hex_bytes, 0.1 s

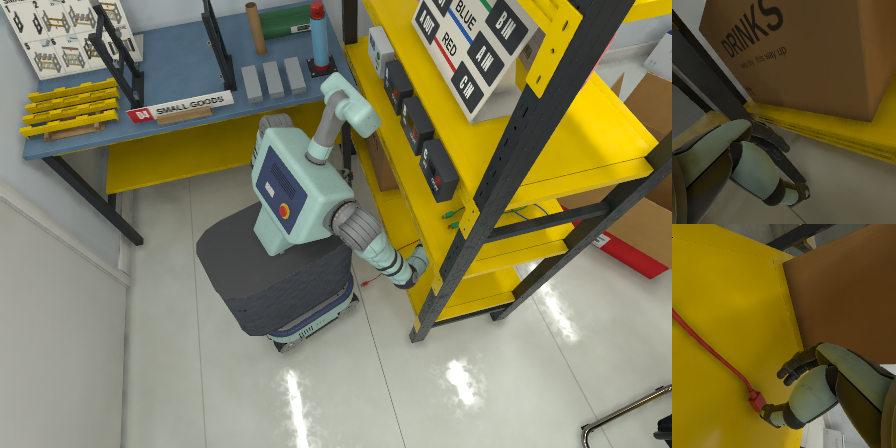R 375 1476 838, 45 89 11, -24 0 97, 36, tips 13 15 104, 18 63 105, 4 63 105. L -2 1463 1075, 28 96 -3, -23 4 -97, 44, tips 13 -11 105, 18 -67 105, 3 -68 105. Base. Camera 1829, -4 86 50, 100 5 0

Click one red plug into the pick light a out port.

7FD80483B7F683C7E69E980080080080080080080080080080080080080080080074E800800800800800800800800800800800800
